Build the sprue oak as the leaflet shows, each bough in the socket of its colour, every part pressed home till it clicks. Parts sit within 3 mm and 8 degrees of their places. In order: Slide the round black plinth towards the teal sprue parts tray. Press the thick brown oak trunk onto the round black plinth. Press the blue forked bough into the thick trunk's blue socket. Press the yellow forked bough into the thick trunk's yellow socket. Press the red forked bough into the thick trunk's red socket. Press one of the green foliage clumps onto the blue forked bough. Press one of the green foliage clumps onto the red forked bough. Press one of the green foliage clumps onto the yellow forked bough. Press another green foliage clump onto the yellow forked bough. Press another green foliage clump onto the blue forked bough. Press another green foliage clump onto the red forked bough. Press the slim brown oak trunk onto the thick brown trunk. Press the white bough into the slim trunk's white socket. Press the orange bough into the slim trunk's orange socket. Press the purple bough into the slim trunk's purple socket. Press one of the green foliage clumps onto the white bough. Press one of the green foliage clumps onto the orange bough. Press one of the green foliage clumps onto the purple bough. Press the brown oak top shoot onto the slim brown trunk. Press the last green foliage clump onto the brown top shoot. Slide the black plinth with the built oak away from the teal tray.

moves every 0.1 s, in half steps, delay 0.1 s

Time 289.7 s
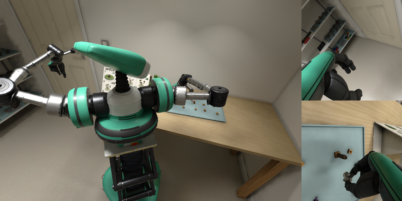C539 R557682499518583553414540468000t515536624i516559625m507544563r490541557l478541552e594615407 L349626470499600500575500434045t515484624i524424625m506423625r490460566l479461559e347592371

R411454600481464518500
R410452603479466516500r500502499
R409454601478466514500
R411456600479468512500e403500652
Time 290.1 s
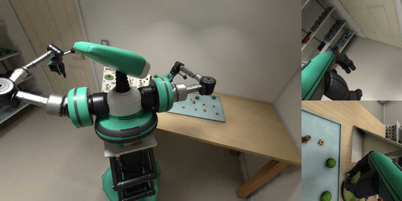C539 R537672519495590542421523442001t515536624i516559625m507545562r490542556l478542551e588619439 L349625470499600500575500434045t515484624i524424625m506423625r490460566l479461559e347592371

R413458596479470509500
R422464586482474506500
R434476574485480504500
R452492555490486503500
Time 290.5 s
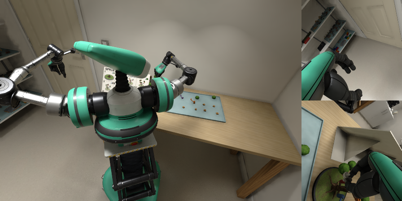C539 R519664537480595525435506424001t515536624i516559625m507545562r490543556l478542551e565618468 L349625470499600500575500434045t515484624i524424625m506423625r490460566l479461559e347592371

R469510535496490501500
R486518518499496498500
hold
hold
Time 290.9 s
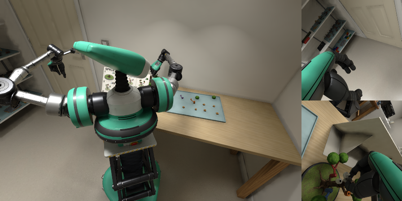C539 R511665545476596518442500419001t515536624i516558625m507545562r490543556l478542551e545619478 L349626470500600500575500434045t515484624i524424625m506423625r490460566l479461559e347592371

hold
R500500500
R500502500500504503500
R501504502495510506500
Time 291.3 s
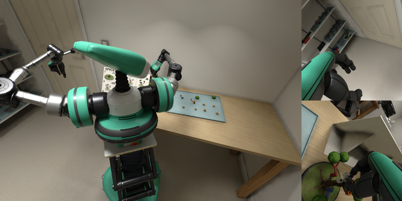C539 R511665545477596518441501419001t515536624i516558625m507545562r490543556l478542551e545619478 L349625470500600500575500434045t515484624i524424625m506423625r490460566l479461559e347592371

R503508500495510506500
R503510500
R502508499t502512496
R500508500
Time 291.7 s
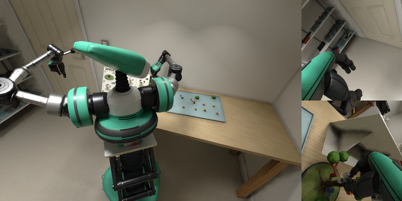C539 R512667546474595517437497422001t515536624i516559625m507545562r490543556l478542551e546620478 L349625470500600500575500434045t515484624i524424625m506423625r490460566l479461559e347592371

hold
hold
hold
hold
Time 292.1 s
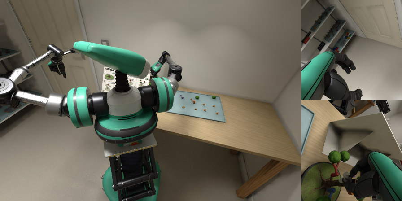C539 R512668546474595517437497422001t515536624i516559625m507545562r490543556l478542551e546620478 L349625470500600500575500434045t515484624i524424625m506423625r490460566l479461559e347592371

hold
hold
R500504500
R500508500
R502510499
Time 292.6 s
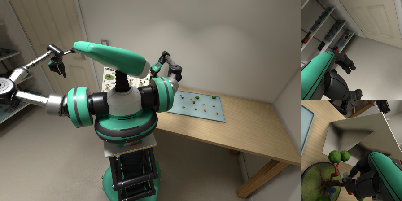C539 R512668546474595517437497422001t515536624i516559625m507545562r490543556l478542551e546621478 L349625470500600500575500434045t515484624i524424625m506423625r490460566l479461559e347592371

R502508499
R500508500
R500508500
R500508500
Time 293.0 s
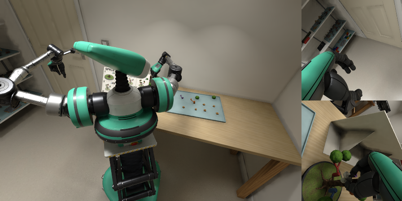C539 R511670546474595517437497422000t515536624i516559625m507545562r490543556l478542551e546621478 L349625470500600500575500434045t515484624i524424625m506423625r490460566l479461559e347592371

Rt503511497
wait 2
R500502500
R500498500
R500498500
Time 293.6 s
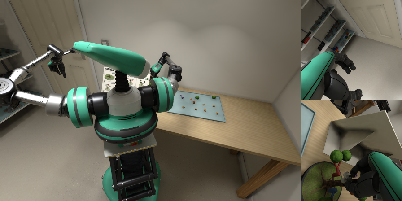C539 R511670545474595517437497422001t515536624i516559625m507545562r490543556l478542551e546621478 L349626470500600500575500434045t515484624i524424625m506423625r490460566l479461559e347592371

hold
hold
R502498499
R502496499
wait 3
R502498499t502506498i501494498
Rt500500499i500499500
Rt500499500i500501500
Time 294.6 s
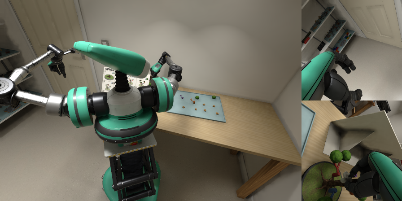C539 R512669546474595517437497422002t515535624i516560625m507545562r490543556l478542551e546621478 L349625470500600500575500434045t515484624i524424625m506423625r490460566l479461559e347592371

R500496500t500499500i500501500
R500480500t500498500i500502499
R502460499498502501500t500497500i499502500
R514438492500510500500t500494500i499505500m500499504r500498503l500499503
R532432483499520498500i499504500r500499503
